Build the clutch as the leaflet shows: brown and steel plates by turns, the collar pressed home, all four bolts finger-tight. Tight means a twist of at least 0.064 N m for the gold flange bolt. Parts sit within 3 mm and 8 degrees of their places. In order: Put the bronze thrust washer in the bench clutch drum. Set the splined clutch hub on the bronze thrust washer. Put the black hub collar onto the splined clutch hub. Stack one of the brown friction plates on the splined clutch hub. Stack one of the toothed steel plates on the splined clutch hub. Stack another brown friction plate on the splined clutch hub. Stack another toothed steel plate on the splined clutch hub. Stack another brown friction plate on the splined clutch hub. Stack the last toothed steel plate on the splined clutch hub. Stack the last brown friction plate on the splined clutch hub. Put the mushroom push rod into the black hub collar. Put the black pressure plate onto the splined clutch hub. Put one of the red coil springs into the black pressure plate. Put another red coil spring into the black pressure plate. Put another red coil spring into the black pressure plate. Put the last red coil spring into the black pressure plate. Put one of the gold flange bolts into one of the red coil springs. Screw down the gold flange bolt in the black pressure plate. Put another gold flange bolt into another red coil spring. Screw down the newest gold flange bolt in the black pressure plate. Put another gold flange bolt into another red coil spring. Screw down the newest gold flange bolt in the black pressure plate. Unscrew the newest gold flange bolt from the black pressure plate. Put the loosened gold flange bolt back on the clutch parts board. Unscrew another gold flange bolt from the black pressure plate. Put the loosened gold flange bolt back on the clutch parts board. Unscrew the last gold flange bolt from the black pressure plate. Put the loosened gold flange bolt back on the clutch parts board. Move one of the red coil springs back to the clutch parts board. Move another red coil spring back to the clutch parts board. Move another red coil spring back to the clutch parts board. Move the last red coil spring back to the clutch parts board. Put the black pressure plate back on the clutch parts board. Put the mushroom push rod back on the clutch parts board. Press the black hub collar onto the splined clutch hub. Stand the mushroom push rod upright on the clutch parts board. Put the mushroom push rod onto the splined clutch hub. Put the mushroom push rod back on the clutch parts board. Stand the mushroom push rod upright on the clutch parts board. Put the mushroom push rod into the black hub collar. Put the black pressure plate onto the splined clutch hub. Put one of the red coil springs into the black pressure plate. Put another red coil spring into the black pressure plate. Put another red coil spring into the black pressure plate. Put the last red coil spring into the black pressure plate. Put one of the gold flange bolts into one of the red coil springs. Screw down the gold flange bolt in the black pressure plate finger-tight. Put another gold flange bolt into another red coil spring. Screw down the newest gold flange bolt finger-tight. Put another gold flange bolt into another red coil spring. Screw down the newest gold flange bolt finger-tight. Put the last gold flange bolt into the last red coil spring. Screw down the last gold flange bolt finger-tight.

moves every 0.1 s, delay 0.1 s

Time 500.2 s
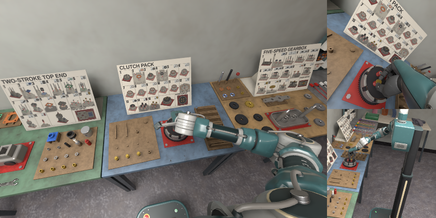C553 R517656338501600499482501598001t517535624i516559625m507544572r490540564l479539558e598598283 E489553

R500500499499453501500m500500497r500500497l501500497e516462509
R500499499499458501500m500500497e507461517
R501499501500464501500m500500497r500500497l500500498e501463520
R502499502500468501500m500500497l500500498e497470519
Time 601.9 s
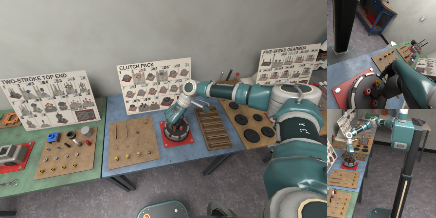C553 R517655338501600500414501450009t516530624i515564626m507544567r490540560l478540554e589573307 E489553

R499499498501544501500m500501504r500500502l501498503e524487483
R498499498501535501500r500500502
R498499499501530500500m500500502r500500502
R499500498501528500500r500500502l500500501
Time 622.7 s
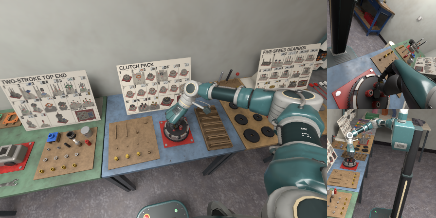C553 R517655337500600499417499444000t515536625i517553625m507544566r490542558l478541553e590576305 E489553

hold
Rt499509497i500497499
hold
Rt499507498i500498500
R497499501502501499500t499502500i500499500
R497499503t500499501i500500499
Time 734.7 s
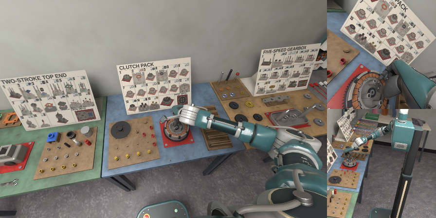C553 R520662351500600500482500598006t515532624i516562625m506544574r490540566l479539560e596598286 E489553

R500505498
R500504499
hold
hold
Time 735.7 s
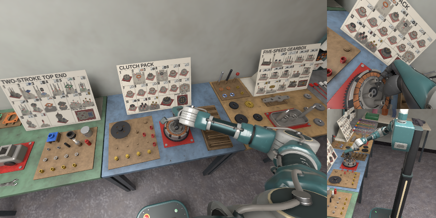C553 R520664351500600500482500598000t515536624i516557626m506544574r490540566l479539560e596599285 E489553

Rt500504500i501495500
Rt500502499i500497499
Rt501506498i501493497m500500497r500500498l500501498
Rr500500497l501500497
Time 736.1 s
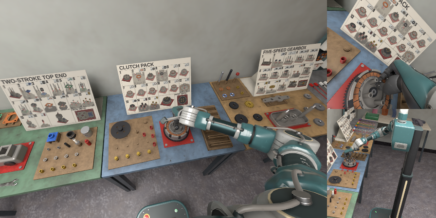C553 R520664351500600500482500598000t515538625i516555626m506544574r490540566l479539560e596599285 E489553

Rt501508498i501492498m500500497r500500497l501500497
Rm500500497r500500497l501500498
Rm500500497r500500497l500500498
Rm500500497r500500497l500500498
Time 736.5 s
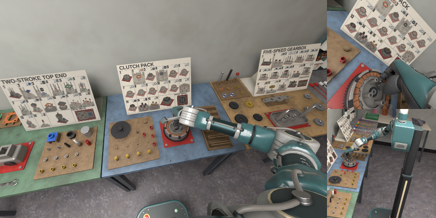C553 R520664351500600500482500598000t515538625i516554626m506544570r490540562l479539556e596599285 E489553

hold
Rm500500497r500501498l500501498
R499498499
R499494499
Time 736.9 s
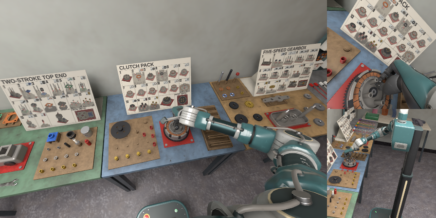C553 R520664351500600500482500598000t515538625i516554626m506544566r490541559l479540553e596599285 E489553

R499489499m500501499r500501499l500501499e503492504
R500484499
R498480498500500499500
R494474499501498498500
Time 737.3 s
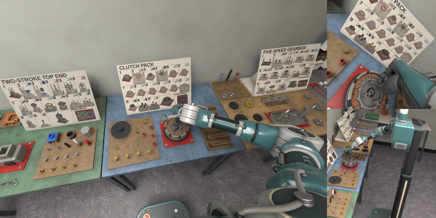C553 R520659351500600500482500598000t515538625i516554626m506545565r490542558l478541553e597597286 E489553

R485476499502495495500
R472486499505491491500
R462498498507488488500
R460505499508487487500
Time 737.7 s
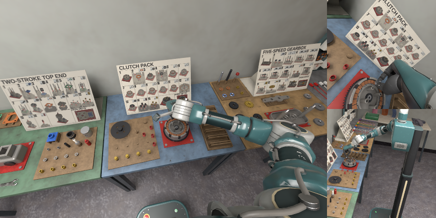C553 R510651351512599507469497595000t515538625i516554626m506545565r490542558l478541552e589598293 E489553

R461508498509487488500
R462509498509487488500e466509515
R463510498508487487500
R462509499508488487500
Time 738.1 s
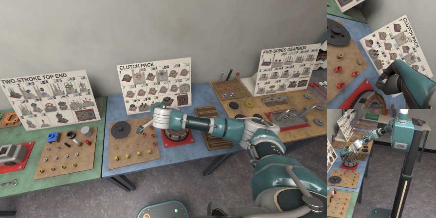C553 R495655352527593523450493587000t515538625i516554626m506545565r490542558l478541552e574603300 E489553

R462510497508488488500
R462510497508487488500
R463511498508487488500e464503509
R463511498508487488500e463501508
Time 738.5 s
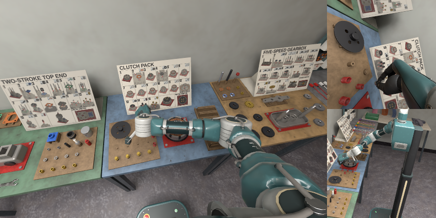C553 R479660353538584539434495575000t515538625i516554626m506545565r490542558l478541552e558606304 E489553

R466513498508488489500
R471519498506490491500
R478522498505492493500
R484521498504494495500
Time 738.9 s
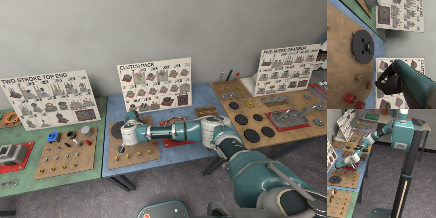C553 R467667353543573553423499564000t515538625i516554626m506545565r490542558l478541552e545608304 E489553

R489515498503496496500
R494507499
hold
hold
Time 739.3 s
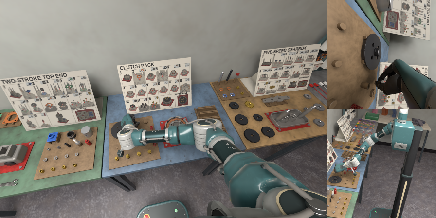C553 R465671353544571556421501561000t515538625i516554626m506545565r490542558l478541552e541609303 E489553

hold
R500500499500499501500
R501501501500496500500
R503503502500494500500
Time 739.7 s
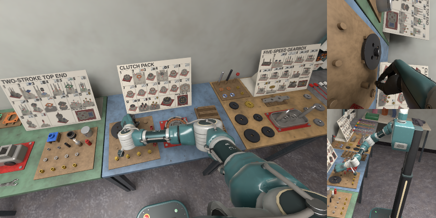C553 R465672353542571557419500559000t515538625i516554626m506545565r490542558l478541552e543609303 E489553

R503503502500494500500
R503503502500494500500
R502503502500494500500
R502504501500495500500
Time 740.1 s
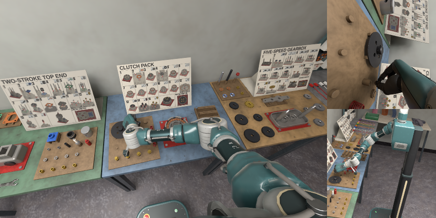C553 R466673355537571560415500552000t515538625i516554626m506545565r490542558l478541552e545608304 E489553

R501503500500497500500
R500503499
R499502498
R498501496e498498502
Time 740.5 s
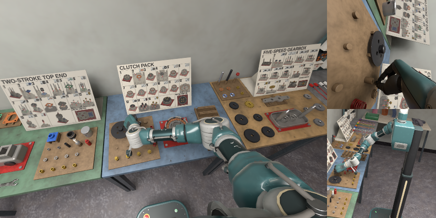C553 R466675355535571561413500549000t515538625i516554626m506545565r490542558l478541552e547608304 E489553

R498501496
R498501497
R498501497
R498501497
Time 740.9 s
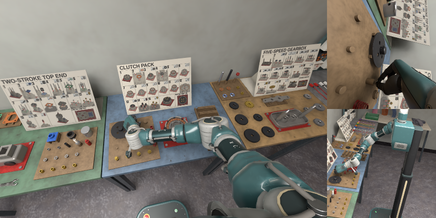C553 R466675354535571561413500549000t515538625i516554626m506545565r490542558l478541552e547608304 E489553

R498501496
R498501496
R498502497
R498502497
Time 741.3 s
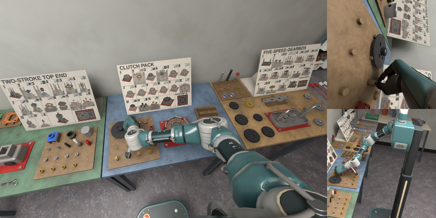C553 R465676353535571561413500549000t515538625i516554626m506545565r490542558l478541552e546608304 E489553

hold
R499501498
R499502498
R499502498
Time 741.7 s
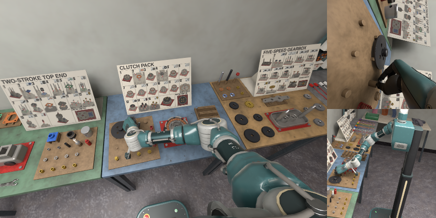C553 R465676353535571561413500549000t515538625i516554626m506545565r490542558l478541552e545609303 E489553

R499501498
hold
hold
Rt502507498i501493498
Rt501503499i501497499
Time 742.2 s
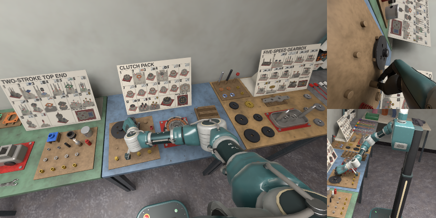C553 R465677352535571561413500549000t515538625i516554626m506545565r490542558l478541552e545609303 E489553

Rt500499500i500501500
Rt500499500
Rt500498500i500502500
Rt500498500i499503500
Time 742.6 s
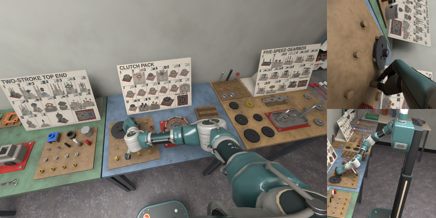C553 R465677352535571561413500549000t515536625i516555626m506545565r490542558l478541552e545609303 E489553

Rt500496500i499506500
Rt500495500i499509500m500498503r500499504l500500502
R499500499t500498500i499505500m500500504l500500503
Rm500501504l500500503
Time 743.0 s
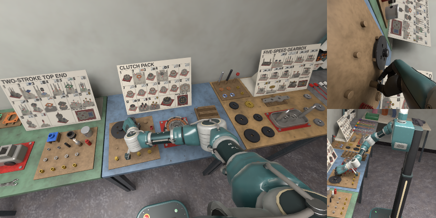C553 R465677352535571561413500549006t515532625i515561626m506544567r490541560l478541554e545609303 E489553

Ri500499500m500501504r500500502l501498503
R500499499m500500502r500500502l501498503
R500498499i500499499m500500502l501499503
R500495499m500500502r500500502l500500502
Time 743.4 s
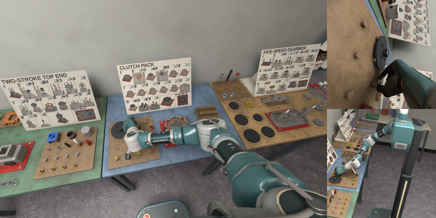C553 R465677352535571561413500549006t515532625i515561626m506545571r490541563l479539558e546609303 E489553

R499491499r500500502
R499488499l500500501
R499488499m500499501
R499491499
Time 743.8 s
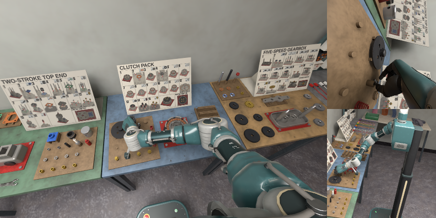C553 R465673352535571561413500549006t515532625i515561625m506545573r490541565l479539559e547608304 E489553

Rm500499501
hold
hold
R501496501491499504500t500496499i499505500
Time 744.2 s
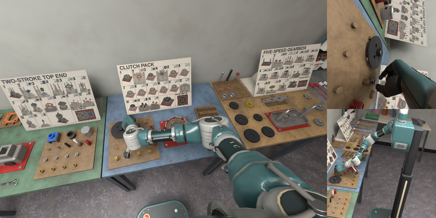C553 R465671352535571561413500549005t515532625i515561625m507544574r490541565l479539560e547608304 E489553

R503493504482498508500t500495499
R504493506478498511500t500496500e519482512
R503496505477499511500i500502500e516481511
R502497505477499511500e513482510
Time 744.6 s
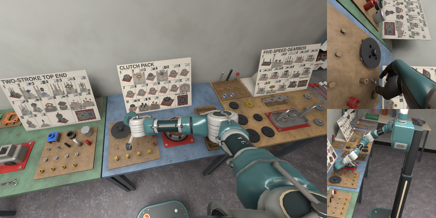C553 R466670353524588542412501547012t515528624i515566625m507544574r490541565l479539560e553603307 E489553

R502498505478498511500
R504498506478498511500
R504498506477498510500
R504499506477499510500
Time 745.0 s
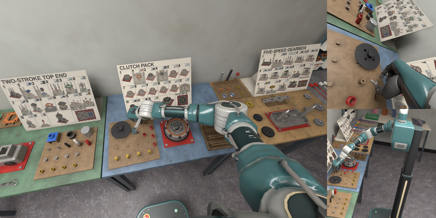C553 R467670355506600507410502544012t515528625i515566625m507544574r490541565l479539560e558594312 E489553

R502499505477499511500
R502500505477499511500
R502501505477498511500
R503502504477498511500
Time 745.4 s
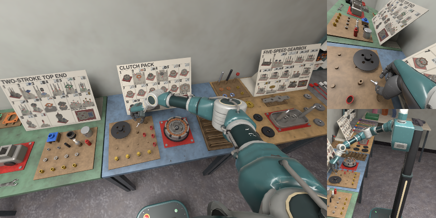C553 R467670357490596473409502542012t515528625i515566625m507544574r490541565l479539560e554595312 E489553

R502503503478498511500
R501508502484499508500
R500512500490499505500
R500508499
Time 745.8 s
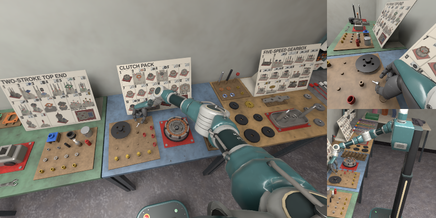C553 R468673358478584451408500540012t515528625i515566625m507544574r490541565l479539560e539600310 E489553

R500502498499500500500
hold
hold
R499499498500501500500
